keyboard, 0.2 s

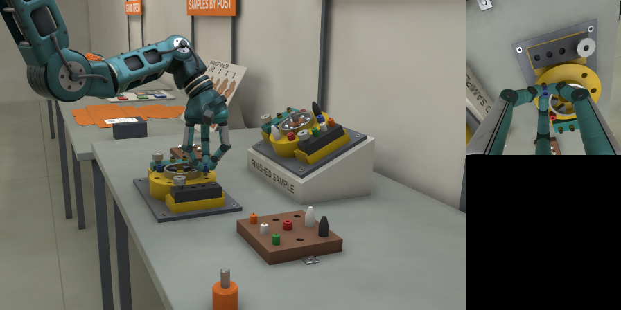R -57 315 1070, 0 100 0, -91 0 41, 10, tips 0 -10 152, 14 8 153, -12 7 152. Base. Camera 400, 0 27 96, 100 0 0

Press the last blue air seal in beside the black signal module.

> f4 w1 x10
